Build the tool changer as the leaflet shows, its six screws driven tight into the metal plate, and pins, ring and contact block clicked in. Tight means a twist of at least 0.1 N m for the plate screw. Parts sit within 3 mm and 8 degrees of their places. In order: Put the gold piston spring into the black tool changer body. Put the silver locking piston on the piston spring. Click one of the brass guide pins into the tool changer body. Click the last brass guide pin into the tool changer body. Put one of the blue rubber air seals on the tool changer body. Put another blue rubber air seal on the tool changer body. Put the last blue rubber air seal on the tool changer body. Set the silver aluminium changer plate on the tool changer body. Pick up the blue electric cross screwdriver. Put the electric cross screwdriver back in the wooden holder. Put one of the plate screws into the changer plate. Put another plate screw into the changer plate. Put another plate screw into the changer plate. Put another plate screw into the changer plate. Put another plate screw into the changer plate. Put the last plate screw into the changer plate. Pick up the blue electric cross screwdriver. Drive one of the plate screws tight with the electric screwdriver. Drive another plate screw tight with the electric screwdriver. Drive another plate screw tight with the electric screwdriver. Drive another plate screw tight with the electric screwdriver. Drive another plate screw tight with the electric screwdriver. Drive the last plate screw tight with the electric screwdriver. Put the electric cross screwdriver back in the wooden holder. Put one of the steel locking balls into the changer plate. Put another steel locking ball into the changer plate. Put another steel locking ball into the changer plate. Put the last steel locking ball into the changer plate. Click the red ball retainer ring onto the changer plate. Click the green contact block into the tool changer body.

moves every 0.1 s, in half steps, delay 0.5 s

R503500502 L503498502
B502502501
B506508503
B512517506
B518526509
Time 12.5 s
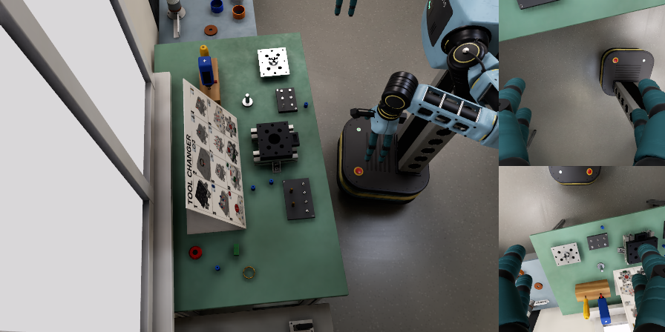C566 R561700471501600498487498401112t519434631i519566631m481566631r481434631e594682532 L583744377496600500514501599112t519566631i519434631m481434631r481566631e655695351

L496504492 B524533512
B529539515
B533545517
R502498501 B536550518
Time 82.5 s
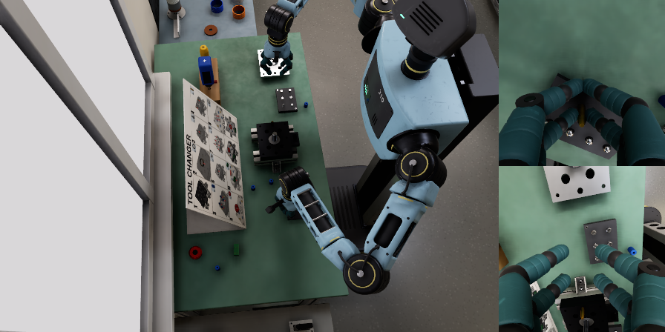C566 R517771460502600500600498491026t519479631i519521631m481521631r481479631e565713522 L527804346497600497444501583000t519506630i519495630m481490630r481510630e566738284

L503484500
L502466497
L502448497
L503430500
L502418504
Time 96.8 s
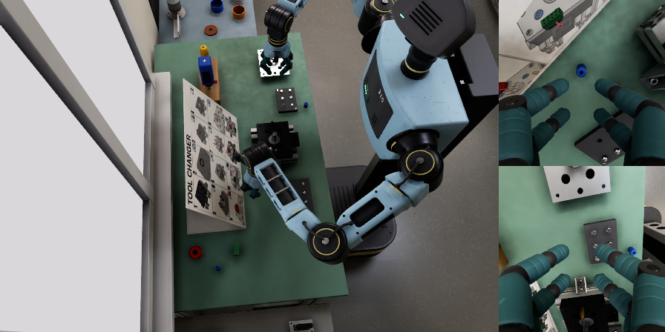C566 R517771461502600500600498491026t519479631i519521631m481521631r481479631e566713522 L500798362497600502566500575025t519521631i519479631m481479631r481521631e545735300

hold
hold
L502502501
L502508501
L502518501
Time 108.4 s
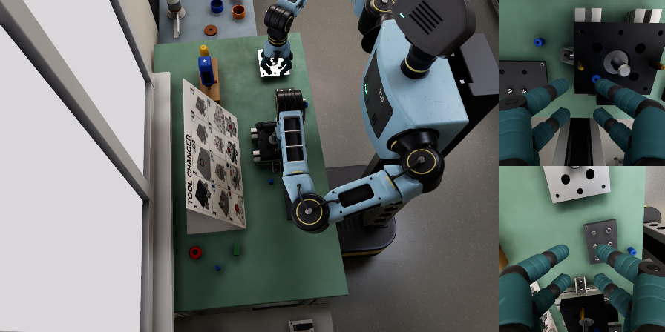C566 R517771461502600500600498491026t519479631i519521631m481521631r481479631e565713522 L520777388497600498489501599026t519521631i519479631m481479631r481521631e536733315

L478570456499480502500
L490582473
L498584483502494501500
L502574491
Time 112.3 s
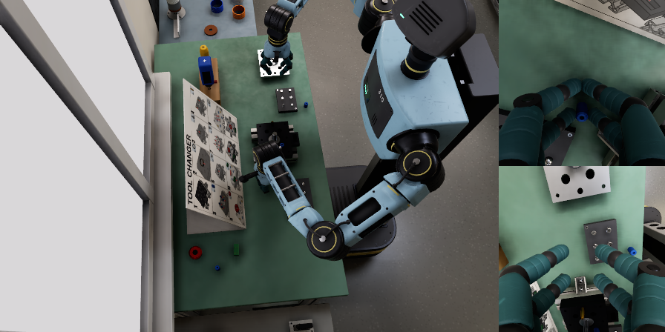C566 R517771461502600500600498491026t519479631i519521631m481521631r481479631e565713522 L509806367497600498463501593000t519506631i519493631m481487631r481513631e546742304

L503494500
L503486500
L502472501
L502452501
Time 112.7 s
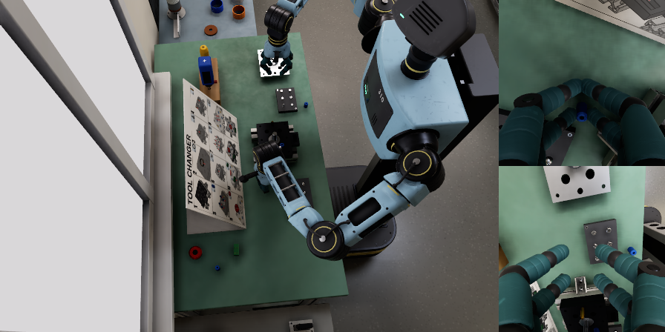C566 R517771461502600500600498491026t519479631i519521631m481521631r481479631e565713522 L509806367497600498463501593000t519505630i519494631m481488631r481512631e546742304

L502436501500502500500
L502424501500508500500
L500418503500514500500
L501416508500516500500
L502420521498516499500
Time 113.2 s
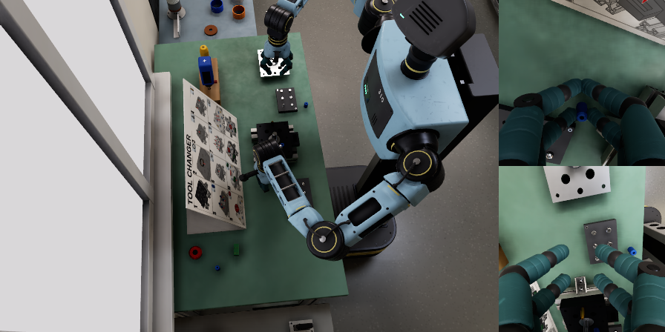C566 R517771461502600500600498491026t519479631i519521631m481521631r481479631e565713522 L509802368497600498463501593000t519505630i519494631m481488631r481512631e546740303

L501430536498516499500
L498448553500516500500
L494470568500516500500
L493488580500516500500
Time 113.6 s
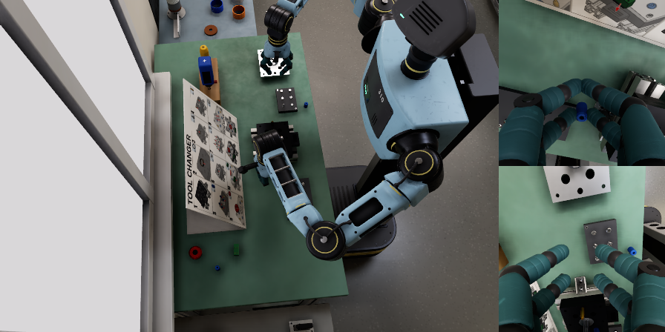C566 R517771461502600500600498491026t519479631i519521631m481521631r481479631e565713522 L508788368496600499469500595000t519505630i519494631m481488631r481512631e544735302

L491498586500514500500
L492508581
L494518568502506501500
L498528549
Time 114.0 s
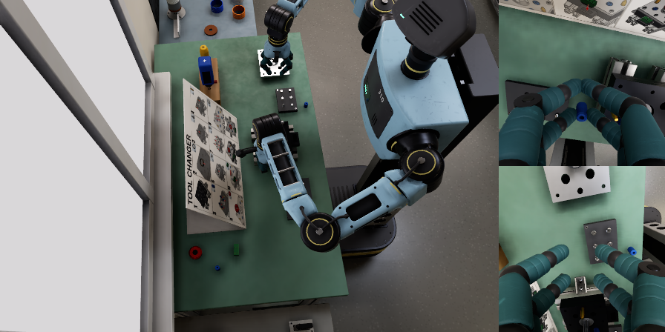C566 R517771461502600500600498491026t519479631i519521631m481521631r481479631e565713522 L508779377497600498478501598000t519505630i519494631m481488631r481512631e539732309

L501536526
L503536510
L504528501
L504518498
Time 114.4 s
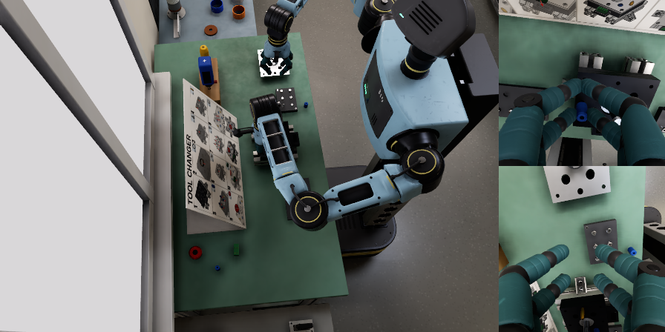C566 R517771461502600500600498491026t519479631i519521631m481521631r481479631e565713522 L506780391497600498485502599000t519505630i519494631m481488631r481512631e534732322

hold
hold
L503500500
hold
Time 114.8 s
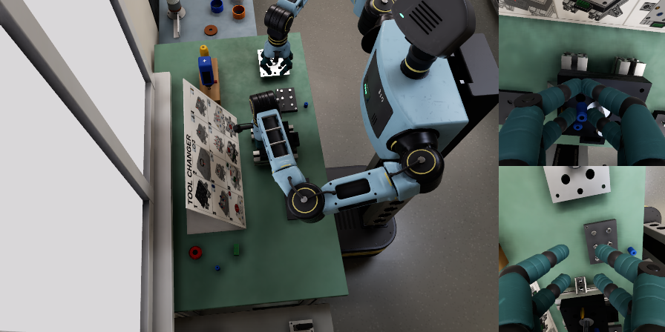C566 R517771461502600500600498491026t519479631i519521631m481521631r481479631e565713522 L506785395497600499485501599000t519505630i519494631m481488631r481512631e534734325

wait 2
L502502497
L502504494
L502508491501500498500
L500508493
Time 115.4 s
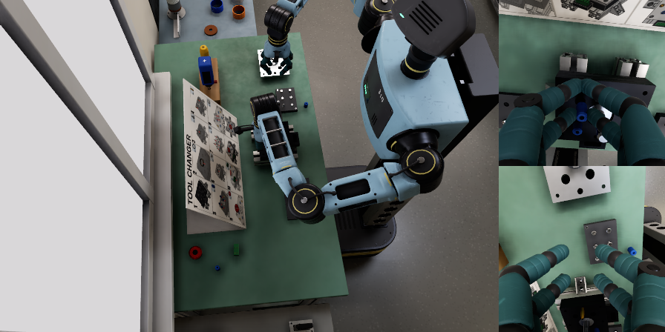C566 R517771461502600500600498491026t519479631i519521631m481521631r481479631e565713522 L506787395496600499485501599000t519505630i519494631m481488631r481512631e534735325

L499508494
L501506496501498498500
hold
hold
hold
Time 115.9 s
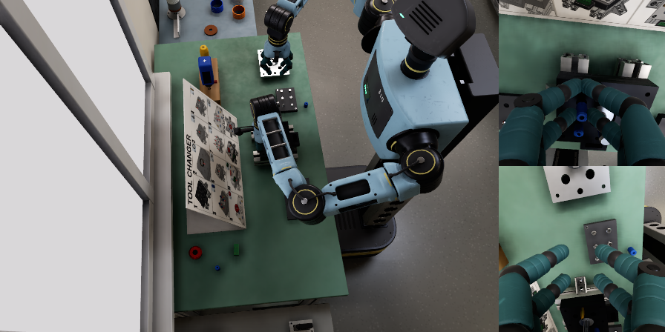C566 R517771461502600500600498491026t519479631i519521631m481521631r481479631e565713522 L506788394497600499485500599000t519505630i519494631m481488631r481512631e534735325

L503498500
L502498501
L503500502
hold
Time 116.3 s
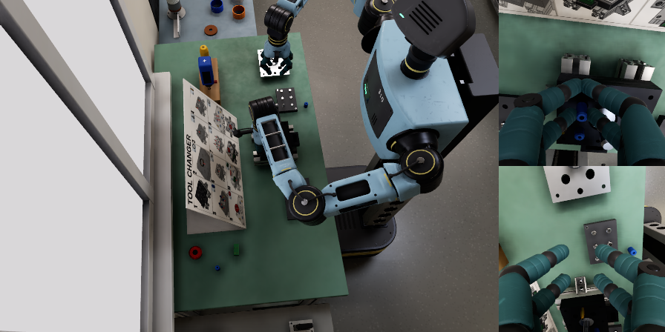C566 R517771461502600500600498491026t519479631i519521631m481521631r481479631e565713522 L506789394498600500485500599000t519505630i519494631m481488631r481512631e534736324

hold
L503498500
hold
hold
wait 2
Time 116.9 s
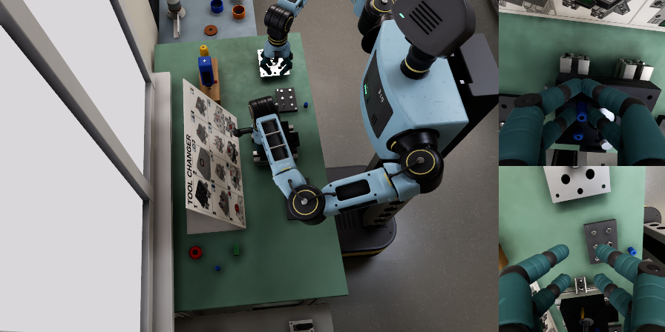C566 R517771461502600500600498491026t519479631i519521631m481521631r481479631e565713522 L506789394498600499485500599000t519505630i519494631m481488631r481512631e534736325

L502500497
hold
L502502497
L504502498
L504502498
L502504497
L502504497
L502504497
L502504497
L502506497
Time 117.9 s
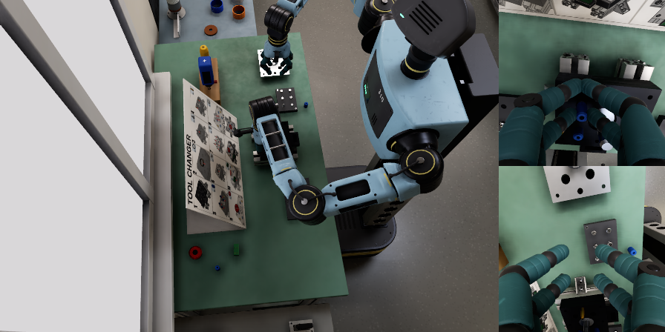C566 R517771461502600500600498491026t519479631i519521631m481521631r481479631e565713522 L506789394498600499485500599000t519505630i519494631m481488631r481512631e534736325

L501506498
L503506500
hold
hold
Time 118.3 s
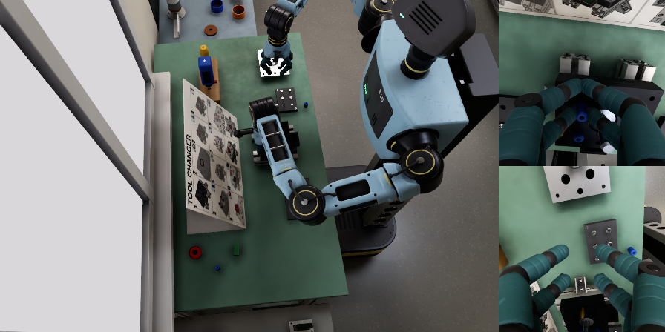C566 R517771461502600500600498491026t519479631i519521631m481521631r481479631e565713522 L506790394498600499485500599000t519505630i519494631m481488631r481512631e535736325

hold
L501498498r500485493
Lt500498498i500507496m500510495r500490495
Lt500508500i500494499m500500498r500500498
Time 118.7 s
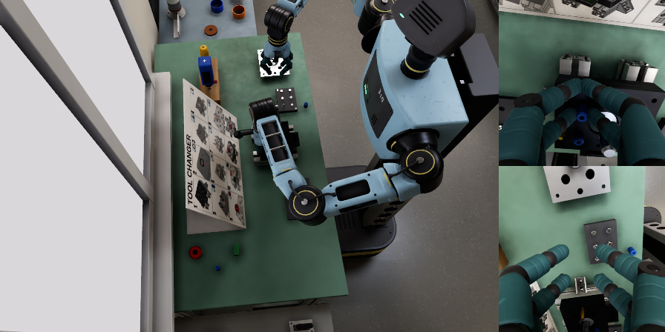C566 R517771461502600500600498491026t519479631i519521631m481521631r481479631e565713522 L506791394498600499485500599000t519505630i519494631m481488631r481512631e535737325

Lt500515501i500486501m500492500r500508500
Lt500514501i500485501m500491500r500509500
Lm500491501r500509501
Lm500496500r500504500
Li500498500m500499500r500501500
hold
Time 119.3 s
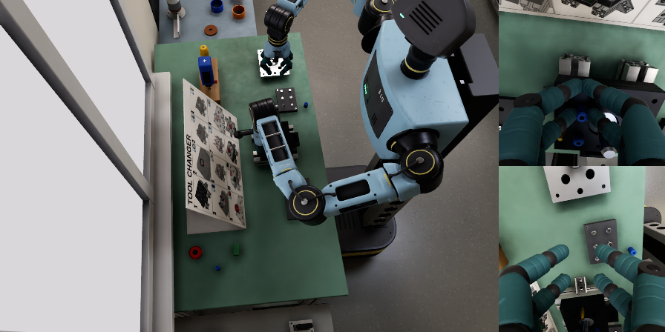C566 R517771461502600500600498491026t519479631i519521631m481521631r481479631e565713522 L506791394498600499485500599000t519509630i519492630m481487631r481514631e535737325

hold
L504488498
L502474497
L502450491
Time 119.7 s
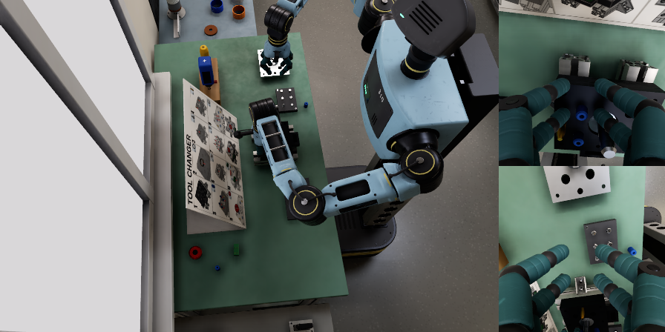C566 R517771461502600500600498491026t519479631i519521631m481521631r481479631e565713522 L506791394498600499485500599026t519521631i519479631m481478631r481522631e535737325

L500432480e496480485
L500430453500494500500
L504442425498486499500
L507466403498476499500
L510484393498468499500
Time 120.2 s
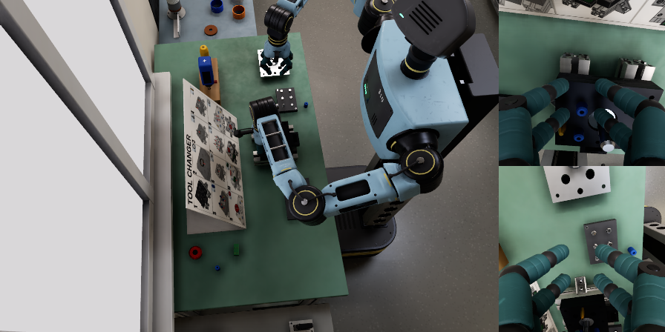C566 R517771461502600500600498491026t519479631i519521631m481521631r481479631e565713522 L506788394498600500485500599026t519521631i519479631m481479631r481522631e534735324

L509494387498464499500
L508496386498464499500
L508498386498464499500
L508500386498464499500
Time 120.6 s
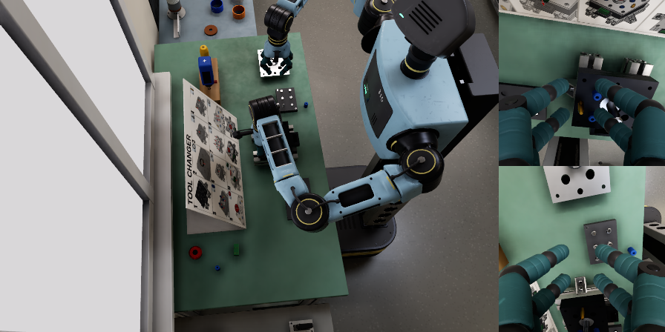C566 R517771461502600500600498491026t519479631i519521631m481521631r481479631e565713522 L506777383498600499478500597026t519521631i519479631m481479631r481522631e536732315

L508502386497462500500
L508504389497462500500
L508504389497462500500
L508502389500464500500
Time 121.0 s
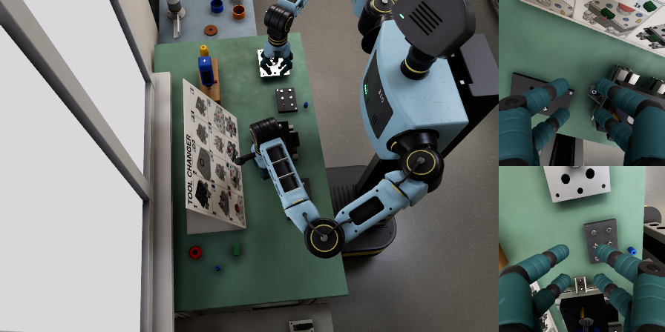C566 R517771461502600500600498491026t519479631i519521631m481521631r481479631e566713522 L507776364498600499458500591026t519521631i519479631m481479631r481522631e545731299

L508502389500464500500
L507504390500464500500
L503504392497464500500
L496506395497464500500
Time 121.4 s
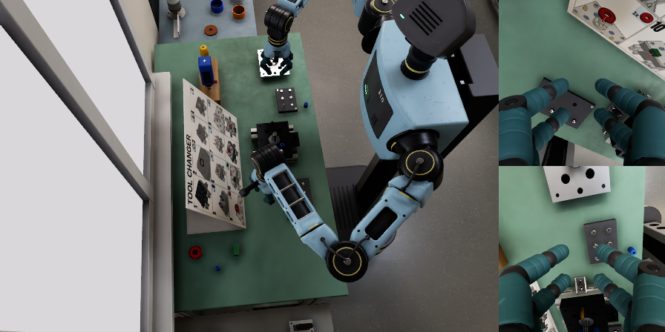C566 R517771461502600500600498491026t519479631i519521631m481521631r481479631e566713522 L509777345498600498438500579026t519521631i519479631m481479631r481522631e556729287

L483506400497464500500
L468506406498464499500
L448510416500466500500
L430512427499470502500
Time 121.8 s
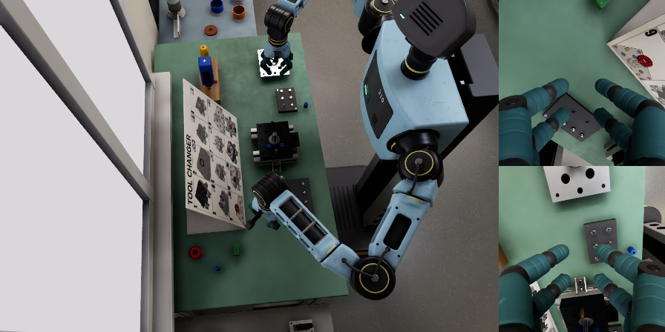C566 R517771460502600500600498491026t519479631i519521631m481521631r481479631e566713522 L510778326498600498423500563026t519521631i519479631m481479631r481522631e568726278

L414516441499480502500
L408516453
L403516463
L404516465
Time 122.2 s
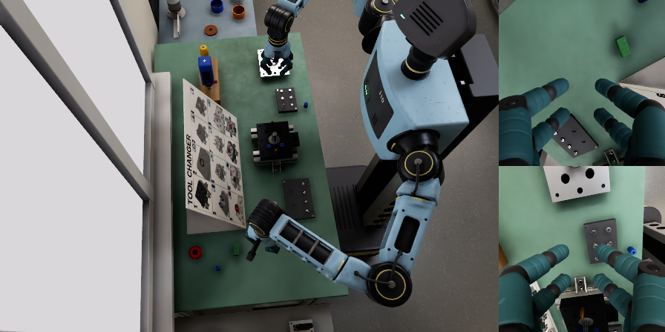C566 R517771460502600500600498491026t519479631i519521631m481521631r481479631e565713522 L505779309499600497411501545026t519521631i519479631m481479631r481522631e572725276

L407526468
L416540472
L431558478
L450568487
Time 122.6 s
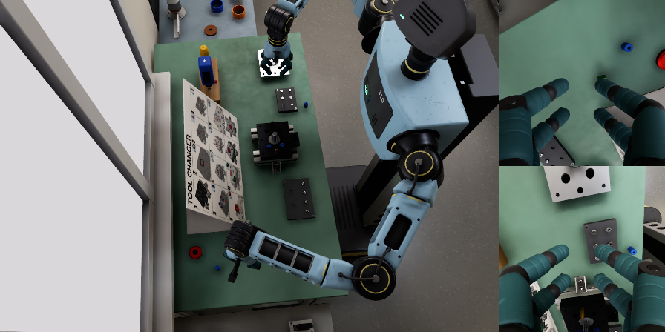C566 R517771460502600500600498491026t519479631i519521631m481521631r481479631e565713522 L490782300500600498407501537026t519521631i519479631m481479631r481522631e562727282

L469566494
L484556498
L493542500
L497528500498500503500
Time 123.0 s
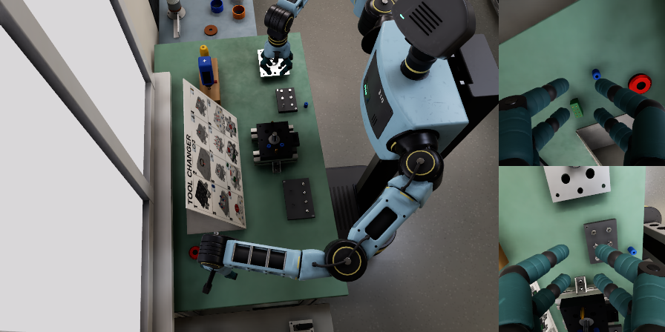C566 R517771460502600500600498491026t519479631i519521631m481521631r481479631e566713522 L474789294500600498407501537026t519521631i519479631m481479631r481522631e549729293

hold
hold
hold
hold
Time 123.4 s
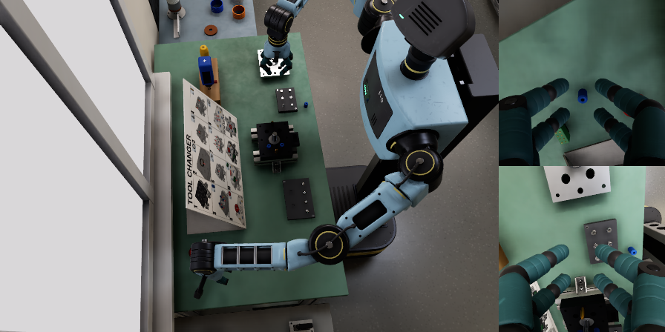C566 R517771460502600500600498491026t519479631i519521631m481521631r481479631e566713522 L470799293500600497407501537026t519521631i519479631m481479631r481522631e544732301

hold
hold
L503498502
hold
hold
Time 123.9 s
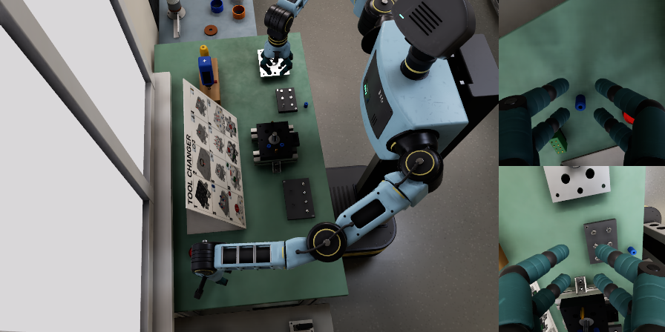C566 R517771460502600500600498491026t519479631i519521631m481521631r481479631e566713522 L470801293499600496407500537026t519521631i519479631m481479631r481522631e543733302

hold
L504502501
L506506502
L507514500
L507520500
L507522500
L506520502
